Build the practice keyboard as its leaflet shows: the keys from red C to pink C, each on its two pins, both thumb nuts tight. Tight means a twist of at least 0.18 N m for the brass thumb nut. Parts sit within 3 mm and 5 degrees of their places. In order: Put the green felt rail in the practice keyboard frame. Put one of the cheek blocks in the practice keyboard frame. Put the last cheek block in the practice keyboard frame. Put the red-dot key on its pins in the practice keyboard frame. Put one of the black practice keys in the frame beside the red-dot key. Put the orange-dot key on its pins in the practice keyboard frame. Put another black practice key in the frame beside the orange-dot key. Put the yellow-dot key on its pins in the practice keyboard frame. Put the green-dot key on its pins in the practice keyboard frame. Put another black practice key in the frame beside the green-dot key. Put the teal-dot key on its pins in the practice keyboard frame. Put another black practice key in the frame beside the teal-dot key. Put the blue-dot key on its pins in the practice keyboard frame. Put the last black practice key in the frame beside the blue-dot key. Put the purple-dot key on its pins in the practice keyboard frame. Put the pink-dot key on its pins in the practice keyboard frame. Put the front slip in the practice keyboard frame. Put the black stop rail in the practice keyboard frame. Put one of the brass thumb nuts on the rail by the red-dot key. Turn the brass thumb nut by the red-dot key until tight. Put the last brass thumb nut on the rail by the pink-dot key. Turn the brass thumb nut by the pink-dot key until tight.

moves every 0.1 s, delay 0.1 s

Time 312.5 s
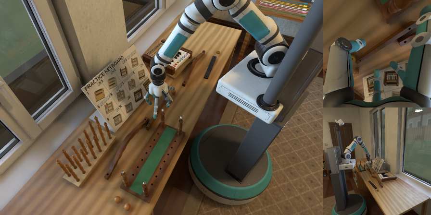C551 R498729449500600499410501543076t500446647i613464629m525534647r475534647l387463629e557585450

Rt500511500m493490500r507490500
Rt500511499m497495499
Rt500511499m496495499r504495499
Rt500511500m497496500r503496500
Rt500512500
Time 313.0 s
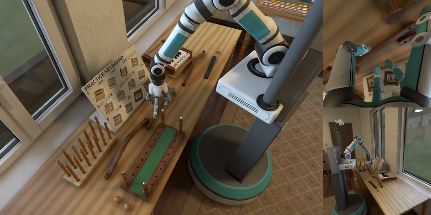C551 R498729448500600499410501543044t500464646i613464629m516522646r484522647l387463629e557585450

Rt500503499m499498499r502497499
Rt500511495i497501503m493491495r507491495l502501502
Rt500502500i500500499m500499500r500500499l501500500
R501505500m501501501l500500499
R501513500t500499502r497504502l499500499
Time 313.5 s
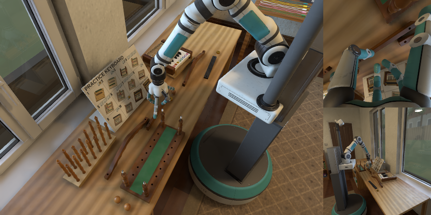C551 R497729448500600499410501543027t500475645i611464631m512516645r488516645l389464631e556585450

R501521500t500506497i501499499m497496498r503496498l501500501
R501524501t500500501i503499497m501501501r499501501l499500500
R501524501t500502499m499499499r501499499l500500501
R501521500t500498502i503499497m502503501r498503502l499500499
R501517499t500501501m499499501r501499501
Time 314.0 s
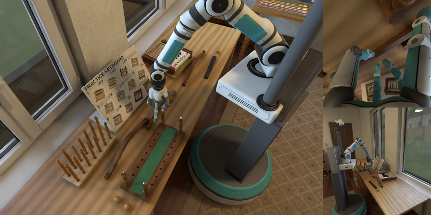C551 R497741449501600499410501543029t500476646i610464632m513518646r487518645l388464630e550593450

R501512500500499501500t500504501m497496501r503496501
R501507500t500508500m494492500r505492500
R501503500t500510500m493491500r506491500
R501502500t500508500m497496500r503496500
Rm497496500r503496500
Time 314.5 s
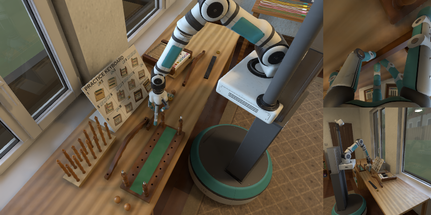C551 R497745449500600499410500543013t500484647i610464632m508512647r491512647l387464629e548595450

Rt500505497m497495497r503495497l501500501
Rt500515490i499500500m491487491r509487491l504501504
Rt500523483i496501503m487481484r513481485l506502505
Rt500523483i494502505l506502505
Rt500524482i495502504m487480484r513481484l506502505
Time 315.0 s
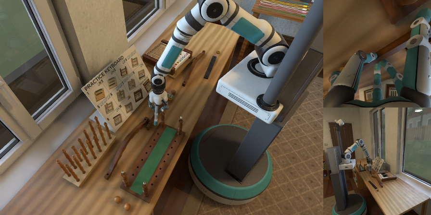C551 R497746449500600499410500543009t500487646i607465634m506510646r493510646l390464632e548595450

Rt500524482i497501502m487480484l506502505
R501495500m487480483r513480483l506502505
R501485500l506502504
R503474503i502499499m488479483r512480484l506502504
R506465510500501500500
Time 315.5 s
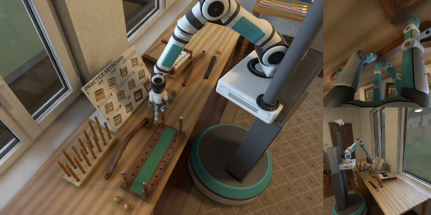C551 R497741449500600499410500543008t500487645i597468642m506510646r494510646l400468640e552591450

R511464524l505502503
R518470540500501500500
R523481552500502500500
R526491557500503500500i499500500l503501501
R526497559500504500500
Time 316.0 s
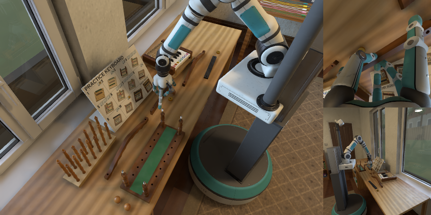C551 R506726468499600499411500545008t500487646i600467640m506510646r494510646l406470643e563579462

R527499559500504500500i498501501l503501501
R528500559500504500500i496502503l503501502
R527499559500504500500i495502503r511480484
R527499560500504500500
R527498561500503500500i499500500m489479484
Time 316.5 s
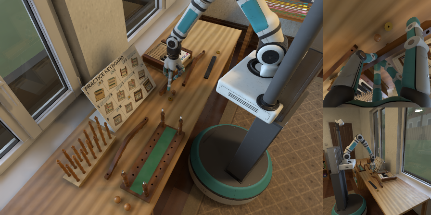C551 R520725500499600498414500552008t500487646i595469643m506510646r494509646l410471645e571578479

R527498561501503500500t500525482i499500500
R526498560501504500500i498501501l500500499
R525500559500504500500
R525501559500503500500i497501501
R523506554
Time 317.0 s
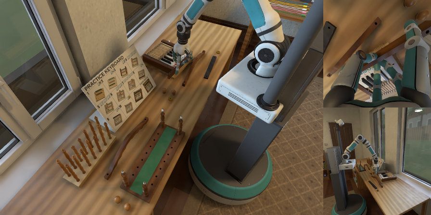C551 R534724532498600497418500557008t500487646i592470644m506510646r494509646l411471645e579581494

R520512545501501500500
R515518531i499500501l501500501
R509520517501501500500
R504516506
R501508502
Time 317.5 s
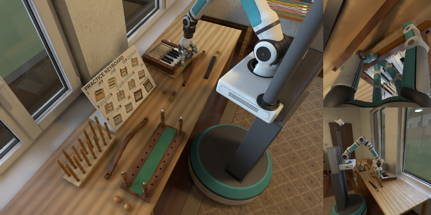C551 R542732550498600497419500558008t500487646i590471645m506510646r494509646l411471645e580588505

R500502500
hold
hold
Ri500500499m490478484r510479485
hold
R501500499
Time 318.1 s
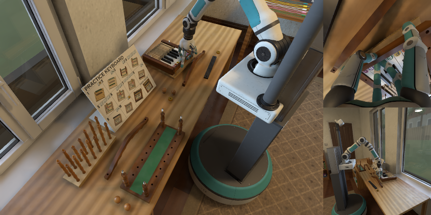C551 R541733550498600498419500558008t500487646i589471646m506509646r494509646l411471646e580588505

hold
hold
hold
R500504500500500499500
R500506500500500498500
R500505500501500498500
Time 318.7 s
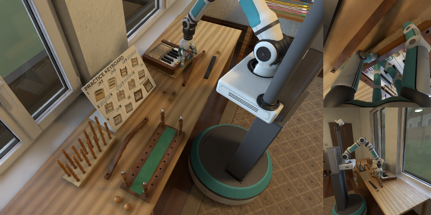C551 R541734550500600498419501558008t500487646i589471645m506509646r494509646l411471646e579589505

hold
R501500500500500500500
hold
hold
Rm491478484r509479484
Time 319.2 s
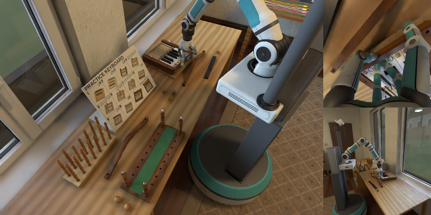C551 R541734550501600498419501559008t500487646i589471645m506509646r494509646l411471646e578590505

hold
R501501500
R502502500
R502504500
R501505500
R500505500
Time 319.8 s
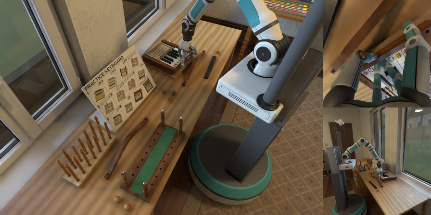C551 R542736550501600498419501559008t500487646i589471645m506509646r494509646l411471646e578590506

R501505499
R501505499
R501505500
hold
R501501500
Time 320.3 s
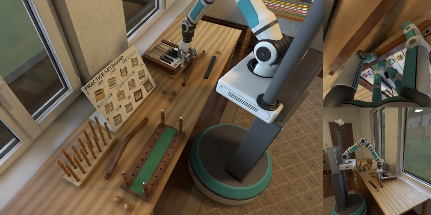C551 R541738550501600498419502559008t500487646i589471645m506509646r494509646l411471646e577592506

Rm492478484r508479485
hold
Rt500520487m492484489r508485490
Rt500507496m498494497r502494497
Rt500499500m500501500r500501500
hold
Rm501501500r499501500
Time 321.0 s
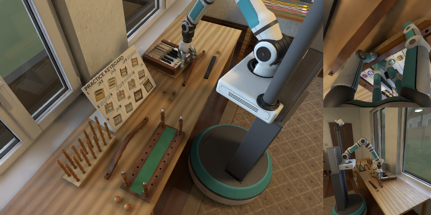C551 R542738550501600498419501559010t500485646i589471645m507510646r493510646l411471646e577592506

Rt500500499m501501500
Rt500498499i502500499m502503500r498503500l498499499
Rt500497499m503503500
Rm503503500
Rt500500501m503503501
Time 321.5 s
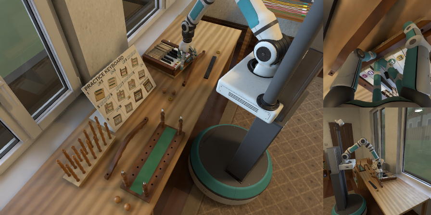C551 R542738550501600498419501559016t500482646i591471644m508512645r491512646l410471645e577592506

Rt500502500m503503501
Rm503503501
Rm504503502
hold
R501499500t500499500i501499500m505504502r498502500l499500499
R501490499t500494501i511496494m508508502r496505500l488496493
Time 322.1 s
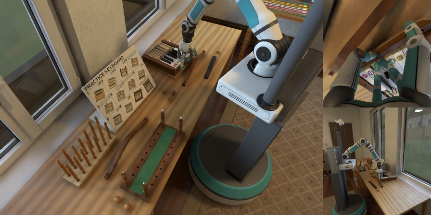C551 R542737550500600498419501559017t500483646i591471644m509514646r491513646l410471645e577592506

R502479499t500490501i515495491m511512502r493508501l487496492
R510468499500499500500t500488501i515495490m513514501r492510501l487496492
R523463500500498500500t500489500i511496492m506509500r493510501l488496491
R542472500500494500500i508497494m501503499l490497492
R559487500500491500500
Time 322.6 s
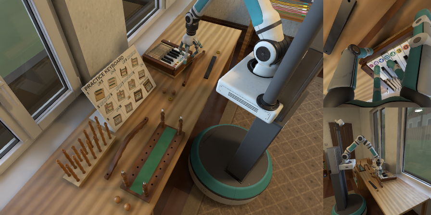C551 R548723550500600499417501556048t500469647i609464633m521528647r482524647l393465634e584582501

R566501500500489500500i502499498
R565510500501489500500i502500498l498499498
R556519499501491500500
R544524499501494500500
R527526499500496499500i503499497
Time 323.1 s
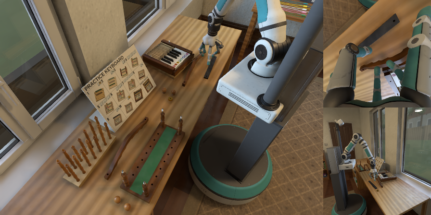C551 R582728550499600500408499540050t500467646i610464632m520527646r481527647l388463629e601577504

R513523499
R504513500
R502505499
R501501499
hold
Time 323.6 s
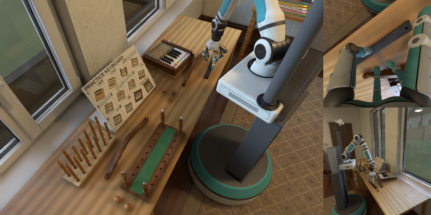C551 R586734550500600499408500538050t500467646i612464630m520527646r481527647l388463629e601581509

R500502500
R501509500
R501517499
R501523499
R501526499
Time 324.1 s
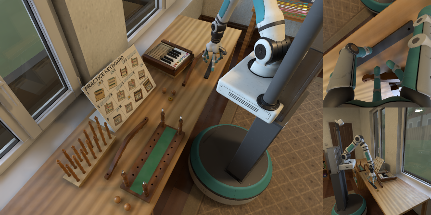C551 R586740550500600499408501538050t500467646i612464630m520527646r481527647l388463629e599585513

R501524500
R501520500501499501500t500501500i501499499m499499500r501498499
R501515499t500505500m497496500r503495499
R501510500t500508500m495494500r505492500
R500506500t500510500i501500499m494492500r507491500
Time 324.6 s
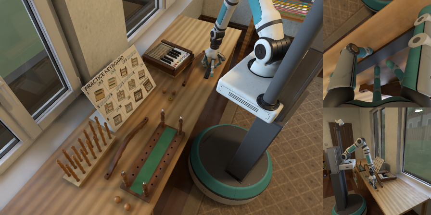C551 R586750550500600500407500537042t500471646i612463630m518524646r483523646l388463629e598592518

Rt500510500m493491500r506492500
Rt500507497m496494497r504495497l501501501
Rt500516490i498501502m492489492r508488491l505502504
Rt500525482i495502504m488482486r513481485l506502505
Rt500526483i493502506r511481487l506502505
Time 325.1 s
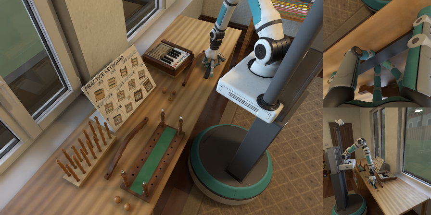C551 R586750550500600500407500538026t500478645i609465633m509518644r491518644l391465632e597593518

Ri493502506m493483490r508481489l506502505
Ri496501503m496483491r504480490l506502505
Ri497501502m497482491l506502504
R501499499i498501502m497482492r503479490l506502504
R501491499i497501502m498481492l507502504
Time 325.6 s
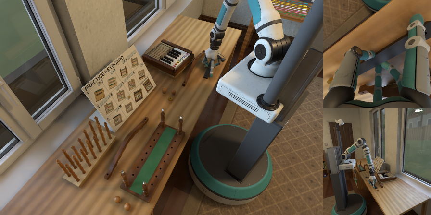C551 R586750550500600500407500538024t500478645i601467639m508518643r492518644l400468639e597592518

R500480500r502479489l507502504
R497467501500501500500i499500500m499481491l507502504
R492458502r502478489l506502503
R479454506500501500500m500481491r501478490l505502503
R465457511499503500500
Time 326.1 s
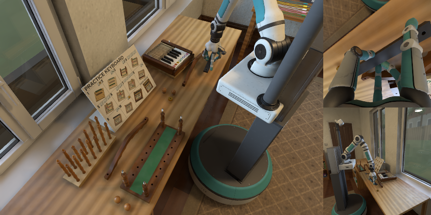C551 R581732551500600500408499539024t500478645i595469643m508518644r492517644l409470644e599580507

R452469515499504500500
R444482518500504500500m501481492r500478490
R439490519500505500500
R438497519499506500500m502481492r499478490
R438494519500506501500
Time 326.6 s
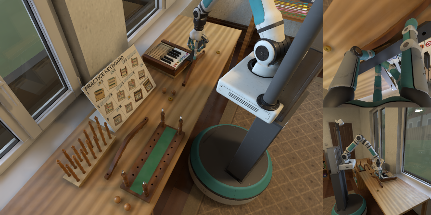C551 R551721561501600499412501547024t500478645i595469643m509517644r491517644l411471645e587583504

R438494519500506501500m503481492r498478490
R439494519500506501500
R439495519501505501500
R440497519501505501500t500526483m504481492r497478490
R442500518500504501500
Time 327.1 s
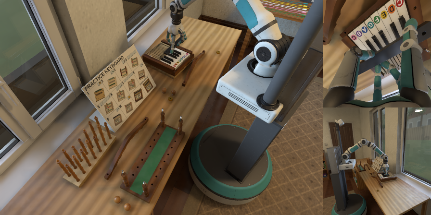C551 R521718570500600500417500555024t500477645i595469643m509517644r491517644l411471645e575594507

R449507516500503501500m505481493r496478490
R459513512501502501500
R475517507
R489517503m506481493r495478491
R497511502
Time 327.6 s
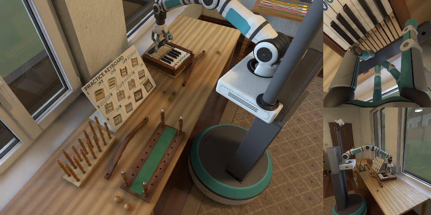C551 R499724576500600500419501559025t500477645i595469643m509517644r491516644l411471645e563615511

R500504501m507481493
hold
Rt500527482m508481493r494478490
hold
hold
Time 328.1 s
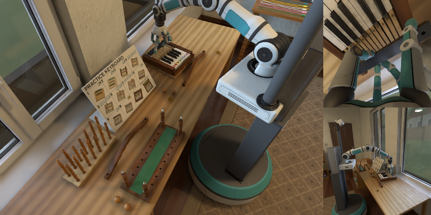C551 R498726577500600500419500559025t500477645i595469643m511516644r490516644l411471645e562618512

R502500500r493478491
hold
hold
Rt500528482m507482494r493478491
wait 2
R501503500499500500500
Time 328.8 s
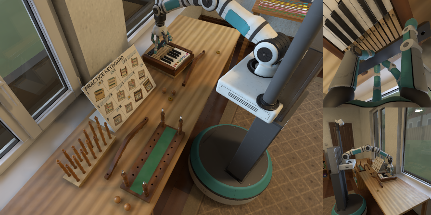C551 R498726577500600500419500559026t500477645i595469643m512516645r489516645l411471645e562618512

R500505500499499500500
R500505500
hold
R501500500500500500500
hold
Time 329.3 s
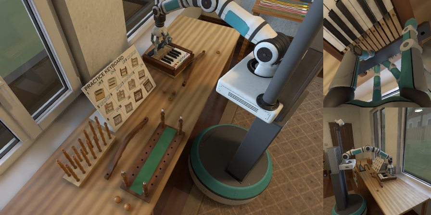C551 R498727577500600499419501558026t500476645i595469643m512516645r489516645l411471645e562620512

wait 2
R501501499
R501502498501500500500
R501503498
R501504499t500528481r493479491
R502506500
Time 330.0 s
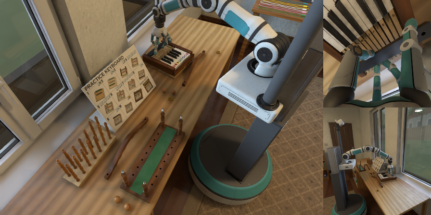C551 R498728576500600500418500558026t500477645i595469643m512516645r488516645l411471645e562619512

R502507500
R501500499
hold
Rm503481492r499479491
Rt500528482m502480491r501480490
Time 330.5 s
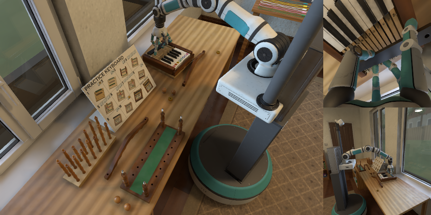C551 R498728577500600500418500558030t500477645i595469643m515517646r483516646l411471645e562620512

hold
Rr502479490
hold
R500500499m501481491r503479489
R500501500
R502502500
R503502499m500481491r504480489
R502501498
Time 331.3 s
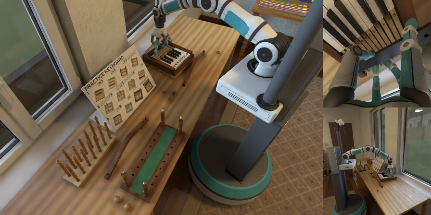C551 R498729577500600500418500558029t500477645i595469643m515517646r484516646l411471645e562620512

R501501497m498481490r504479489
R499501497
R498501498
R498502499r505479489
R499502500
